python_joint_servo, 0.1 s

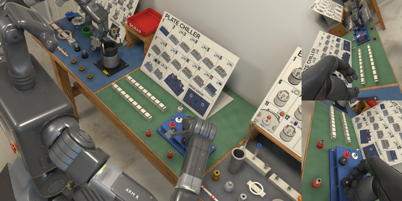R joints 42 63 -37 110 87 -66 -28, 444 -260 78, 2 0 -100, 51 86 1, 9, tips 17 32 124, 17 63 126, 5 50 122, -10 43 56, -22 42 51. L joints 93 73 -67 112 115 -77 -26, 403 263 264, 0 0 -100, -39 92 0, 14, tips 15 -32 124, 24 -61 126, 6 -61 125, -10 -40 66, -21 -39 59. Torso joints 251. Base. Camera -105 -747 1103, 41 53 -75, 79 -61 0
right.servo_j([0.727, 1.102, -0.648, 1.912, 1.516, -1.145, -0.481])
right.gripper.move(0.009)
right.move_thumb(0.017, 0.032, 0.124)
right.move_index(0.017, 0.063, 0.126)
right.move_middle(0.005, 0.050, 0.122)
right.move_ring(-0.010, 0.043, 0.056)
right.move_little(-0.022, 0.042, 0.051)
left.servo_j([1.627, 1.279, -1.164, 1.946, 2.003, -1.349, -0.458])
left.gripper.move(0.014)
left.move_thumb(0.015, -0.032, 0.124)
left.move_index(0.024, -0.061, 0.126)
left.move_middle(0.006, -0.061, 0.125)
left.move_ring(-0.010, -0.040, 0.066)
left.move_little(-0.021, -0.039, 0.059)
torso.move(0.251)
base.move(0.000, 0.000, 0.000)

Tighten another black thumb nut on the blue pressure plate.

right.servo_j([0.726, 1.102, -0.651, 1.923, 1.515, -1.147, -0.468])
right.gripper.move(0.000)
right.move_thumb(0.017, 0.031, 0.124)
right.move_index(0.019, 0.062, 0.126)
right.move_middle(0.005, 0.049, 0.121)
right.move_little(-0.021, 0.041, 0.051)
left.servo_j([1.626, 1.281, -1.164, 1.947, 2.004, -1.349, -0.459])
left.move_index(0.024, -0.061, 0.125)
